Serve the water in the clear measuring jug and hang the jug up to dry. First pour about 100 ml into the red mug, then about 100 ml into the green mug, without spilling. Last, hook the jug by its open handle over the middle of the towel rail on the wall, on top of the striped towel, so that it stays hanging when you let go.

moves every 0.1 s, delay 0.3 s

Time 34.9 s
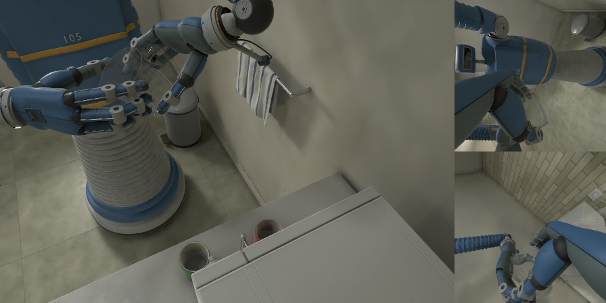C551 R442610392576507565565487425139t527494699i537657701m507661700r478660694e330521399 L455627401437566459553497415098t528489698i537366700m507364699r478362693e474516476

Ri500502499m500498500
Rt500495498i500502499m500497500r500496500
Rt500503500i500496500m500496500r500495500
Rt500505500m500496500r500495500
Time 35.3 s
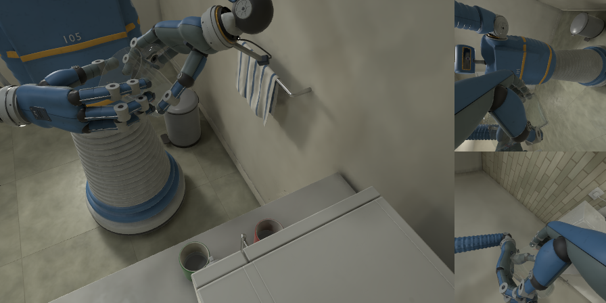C551 R443610393576507565565487425134t526497699i537655700m507659700r478660694e330521399 L455627401437566458553497415098t528489698i537366700m507364699r478362693e474516477

Rt500505500i500496500m500496500r500495500
Ri500496500m500496500r500495500
Rt500504500i500496500m500495500r500495500
Rt500504500i500496500m500495500r500495500
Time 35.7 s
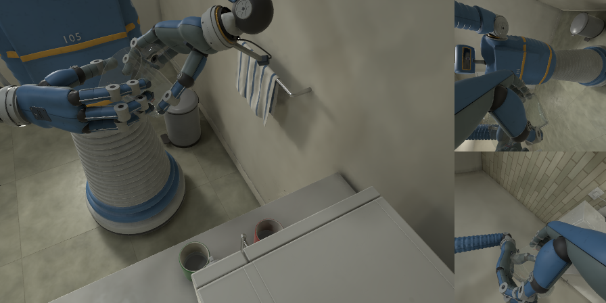C551 R443610393576507565565487425131t526497698i537653700m507655700r478654694e330521399 L455627401437566458553497415098t528489698i537366700m507364699r478362693e474516477

Rt500504500i500496500m500495500r500495500
Rt500504500i500496500m500495500r500495500
Rt500504500i500496500m500495500r500495500
Rt500504500i500501500m500495500r500495500
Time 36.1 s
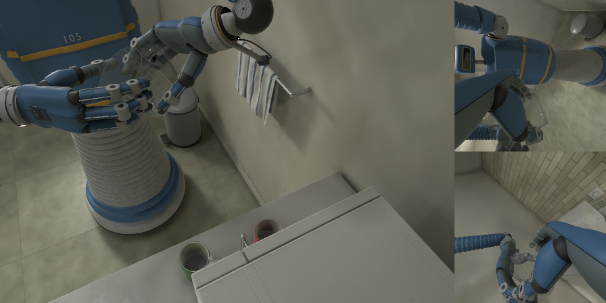C551 R443610393576507565565487425120t527503698i537648700m507649700r478648694e330521399 L455627401437566458553497415098t528489698i537366700m507364699r478362693e474516477

Rt500499500m500495500r500495500
Rm500495500r500495500
Rt500510500i500494500m500498499r500499500
Rt501523500i500487501m500495499
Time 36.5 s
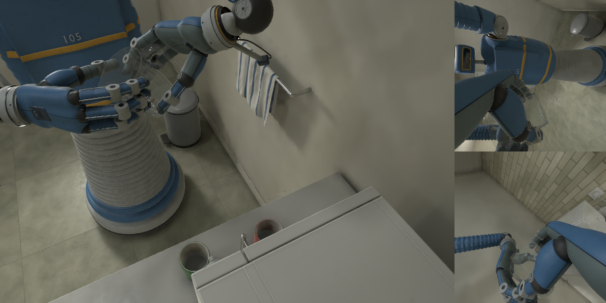C551 R443610393576507565565487425113t527506698i537647700m507643700r478641693e330521399 L455627401437566458553497415098t528489698i537366700m507364699r478362693e474516477

Rt501532499i500482501m500492499
Rm500490499
Rt501530498i500481500m500488499r500499500
hold
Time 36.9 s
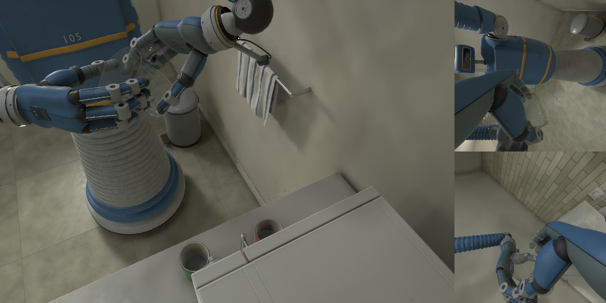C551 R443610393576507565565487425109t527509698i537645700m507643699r478639693e330521399 L455627401437566458553497415098t528489698i537366700m507364699r478362693e474516477

R498498500500500500500
Lt499467497
hold
L499498501500500500500
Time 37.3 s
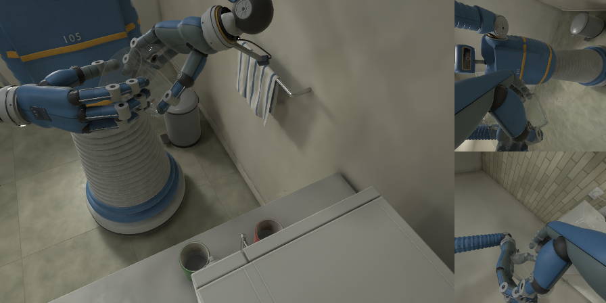C551 R443610393576507565565487425108t527509698i537645700m507642699r478639693e330521399 L455627401437566458553497415098t528489698i537366700m507364699r478362693e474516477

hold
hold
R498498501
hold
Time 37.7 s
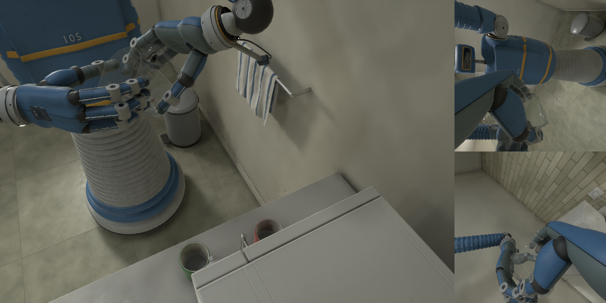C551 R443610393576507565565487425108t526509698i537645700m507642699r478639693e330521400 L455627401437566458553497415098t528489698i537366700m507364699r478362693e474516477

L498498501t500475498i500514499m500508499r500503500
Lt500492500i500505500m500503500r500501500
Lt500501500i500499500m500499500r500499500
Lt500502500i500498500m500498500r500498500
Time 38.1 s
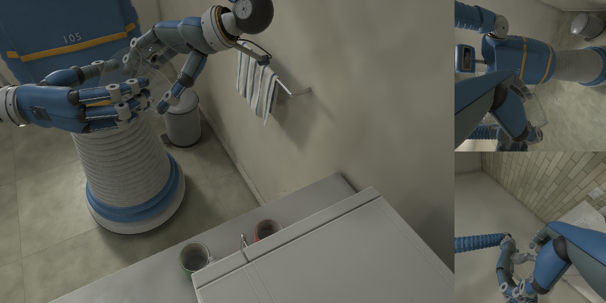C551 R443610393576507565565487425108t526509698i537645700m507642699r478639693e330521400 L455627401437566458553497415098t527489698i537366700m507364699r478362693e474516477

Lt500502500i500497500m500496500r500496500
Lt500503500i500496500m500496500r500495500
Lt499511500i500486500m500489500r500489500
Li500486500m500488500r500490500
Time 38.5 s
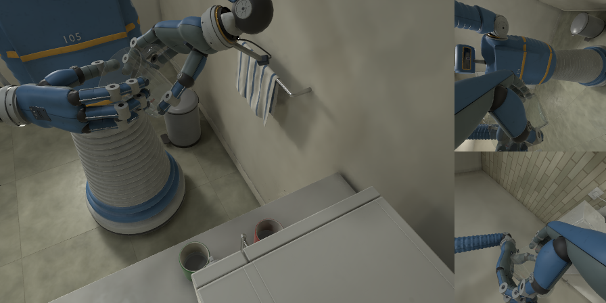C551 R443610393576507565565487425108t526509698i537645700m507642699r478639693e330521400 L455627401437566458553497415104t528492698i537363700m507361699r478359694e474516477

hold
hold
Lr500499500
L500497502
